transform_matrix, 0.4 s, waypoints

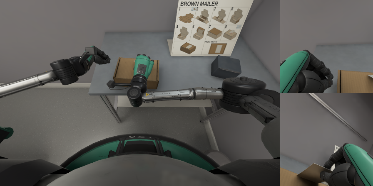R 483 -6 143, 79 -8 -61, 58 -21 79, 0, tips 16 42 124, 17 52 125, 7 45 63, -10 43 56, -22 42 51. L 481 158 153, 40 -48 -78, -90 -35 -25, 0, tips 15 -42 124, 22 -52 126, 4 -50 125, -12 -51 122, -28 -53 109. Base. Head 0 57. Camera 91 0 515, 50 0 -87, 0 -100 0
right matrix: 0.190 0.582 0.791 0.483 0.975 -0.206 -0.082 -0.006 0.115 0.787 -0.607 0.143; gripper: 0.000; thumb: 0.016 0.042 0.124; index: 0.017 0.052 0.125; middle: 0.007 0.045 0.063; ring: -0.010 0.043 0.056; little: -0.022 0.042 0.051
left matrix: 0.145 -0.903 0.404 0.481 -0.803 -0.346 -0.485 0.158 0.577 -0.254 -0.776 0.153; gripper: 0.000; thumb: 0.015 -0.042 0.124; index: 0.022 -0.052 0.126; middle: 0.004 -0.050 0.125; ring: -0.012 -0.051 0.122; little: -0.028 -0.053 0.109
base: 0.000 0.000 0.000
head: 0.001 0.999

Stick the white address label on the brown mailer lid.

right matrix: 0.189 0.582 0.790 0.474 0.975 -0.205 -0.082 -0.006 0.114 0.786 -0.607 0.133; thumb: 0.020 0.054 0.119; index: 0.019 0.039 0.120; little: -0.021 0.041 0.051
left matrix: -0.067 -0.954 0.291 0.488 -0.912 -0.060 -0.407 0.130 0.405 -0.293 -0.866 0.153; thumb: 0.016 -0.046 0.123; index: 0.021 -0.048 0.124; middle: 0.004 -0.049 0.124; little: -0.027 -0.054 0.110
